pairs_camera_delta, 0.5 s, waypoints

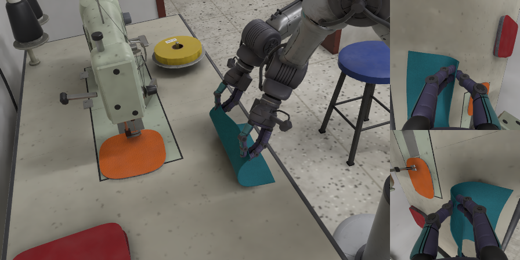R 56 -53 870, -46 77 44, 84 23 49, 0, tips 0 -4 98, 8 7 99, -8 8 99. L 99 42 746, -38 89 24, -84 -23 -49, 0, tips 0 5 98, 8 -4 99, -8 -5 98. Camera 594, -10 -76 -64

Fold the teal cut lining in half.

R: position x=-17 y=+10 z=+0 rotation rx=-1.7 ry=-4.1 rz=+5.2 thumb thumb_x=+0 thumb_y=+18 thumb_z=-10 index index_x=+0 index_y=-17 index_z=-8 middle middle_x=+0 middle_y=-16 middle_z=-7 | L: position x=-17 y=+10 z=+0 rotation rx=-1.7 ry=-4.2 rz=+5.6 thumb thumb_x=+0 thumb_y=-16 thumb_z=-8 index index_x=+0 index_y=+14 index_z=-7 middle middle_x=+0 middle_y=+13 middle_z=-6
